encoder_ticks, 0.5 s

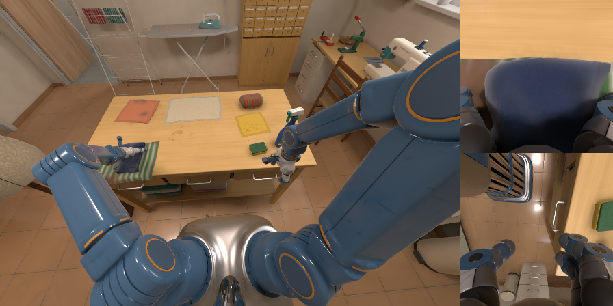R joints -20 17 -30 136 -25 28 13, 328 -231 1052, 0 0 -100, 100 0 0, 56, tips 0 -40 116, 15 39 118, -15 39 118. L joints 38 65 -5 66 88 8 -30, 599 542 872, 63 17 -76, 19 -98 -6, 115, tips 0 92 100, 15 -88 105, -15 -92 102. Torso joints 291. Camera 50 -6 1613, 56 -4 -83, -7 -100 0
1819,2238,1705,3598,1767,2370,2194,56,0,-40,116,15,39,118,-15,39,118,2482,2784,1988,2799,3050,2142,1702,115,0,92,100,15,-88,105,-15,-92,102,291

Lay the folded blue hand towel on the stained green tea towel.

1819,2240,1706,3595,1769,2371,2194,56,0,-40,116,15,39,117,-15,39,118,2464,2806,1962,2763,3021,2145,1751,115,0,91,100,15,-91,103,-15,-92,102,291
